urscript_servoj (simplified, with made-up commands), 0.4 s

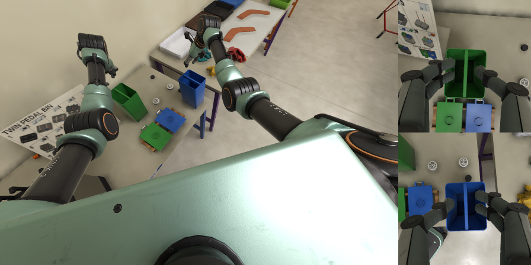R joints 56 -2 47 15 -80 54, 759 -146 330, 37 29 -88, 62 -79 0, 32, tips 0 -25 145, 12 24 146, -12 24 146. L joints 57 -3 45 -20 -81 132, 758 284 327, 36 31 -88, 65 -76 0, 31, tips 0 25 146, 12 -23 146, -12 -24 147. Torso joints 858. Base. Camera 114 -16 836, 40 -11 -91, -27 -96 0
right: servoj([0.9861, -0.0416, 0.8174, 0.2637, -1.4006, 0.9449])
right: rq_move(191)
right: set_thumb([0.000, -0.025, 0.145])
right: set_index([0.012, 0.024, 0.146])
right: set_middle([-0.012, 0.024, 0.146])
left: servoj([0.9992, -0.0452, 0.7850, -0.3526, -1.4162, 2.2966])
left: rq_move(192)
left: set_thumb([0.000, 0.025, 0.146])
left: set_index([0.012, -0.023, 0.146])
left: set_middle([-0.012, -0.024, 0.147])
set_torso([0.858])
set_base([0.000, 0.000, 0.0000])

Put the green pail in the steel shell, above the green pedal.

right: servoj([0.9890, -0.0423, 0.8249, 0.2625, -1.4109, 0.9482])
right: rq_move(189)
right: set_thumb([0.000, -0.025, 0.146])
left: servoj([1.0015, -0.0454, 0.7940, -0.3524, -1.4262, 2.2928])
left: rq_move(191)
left: set_thumb([0.000, 0.025, 0.145])
left: set_index([0.012, -0.024, 0.146])
left: set_middle([-0.012, -0.023, 0.147])
set_torso([0.815])
set_base([0.000, 0.000, -0.0007])
